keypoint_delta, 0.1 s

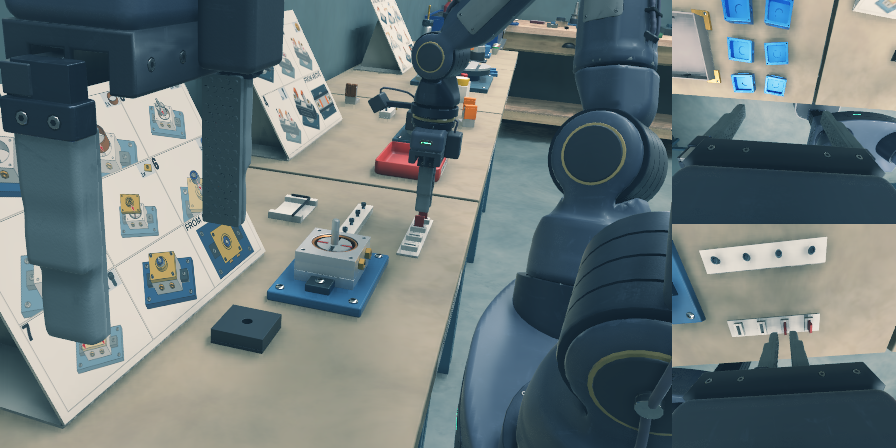R 161 347 1006, 0 100 0, 27 0 96, 16. L -65 118 268, 0 100 0, 28 0 96, 110. Base. Camera 402, 2 36 93, 100 -7 0

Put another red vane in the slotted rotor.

R499510501501500501501500501 L500500500 B500500500
